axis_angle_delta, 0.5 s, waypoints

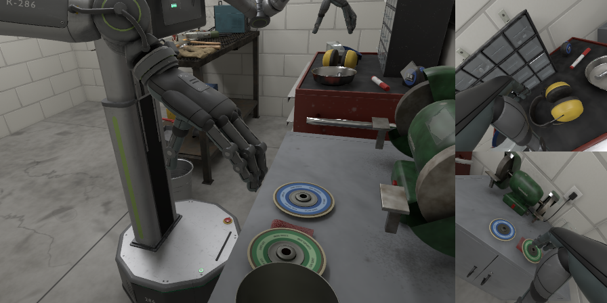R 456 -564 117, 1 -8 -100, 100 0 1, 114, tips 18 -19 144, 25 128 147, 4 130 146, -15 131 142, -33 128 118. L 568 451 206, 0 0 -100, -100 0 0, 114, tips 18 13 147, 25 -124 148, 5 -124 149, -15 -125 145, -33 -123 122. Camera 634 -951 369, -32 83 -46, 94 34 -5

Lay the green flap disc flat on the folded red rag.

done
